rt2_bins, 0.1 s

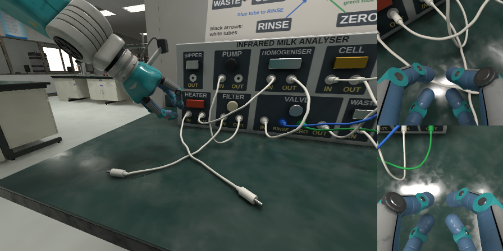R 449 -369 227, 57 0 -82, -57 -71 -40, 22, tips 0 -18 123, 18 0 123, 0 18 123, -18 0 123. L 504 184 110, 58 -47 -67, -8 -85 52, 22, tips 0 17 123, 17 0 123, 0 -18 123, -18 0 123. Base. Head 19 19. Camera 166 30 194, 89 31 -33, 32 -95 0

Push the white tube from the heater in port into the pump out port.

0 128 128 128 128 128 128 209 128 128 128 128 128 128 128 128 128 128 128 128 124 125 128 129 129 116 209 128 128 128 128 128 128 128 128 128 128 128 128 128 128 128 128 128
